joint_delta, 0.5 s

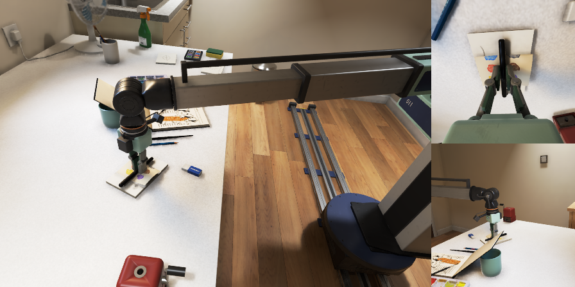R joints -16 86 289 294 0 -86 -50, 1052 278 29, 0 0 -100, -91 42 0, 11. Torso joints 593. Camera 844 788 564, -1 -77 -63, -99 -7 9

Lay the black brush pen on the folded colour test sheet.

R500500500500500500500512
